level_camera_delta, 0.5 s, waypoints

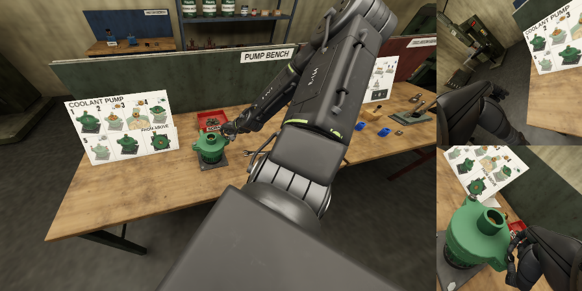R 40 480 482, -4 100 6, -61 -7 79, 5, tips 5 26 90, 16 51 93, 6 37 53, -8 35 48, -18 35 43. L -475 295 122, 0 100 0, 83 0 -56, 81, tips 13 10 103, 18 -89 104, 3 -90 105, -11 -90 102, -24 -88 86. Base. Head -56 48. Camera 599, 0 74 67, 100 0 0

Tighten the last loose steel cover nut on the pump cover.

R504500504500501500508t502494500i499507499m500500502r500499501l501499500 L502500502500500500500 B500500500 E501500
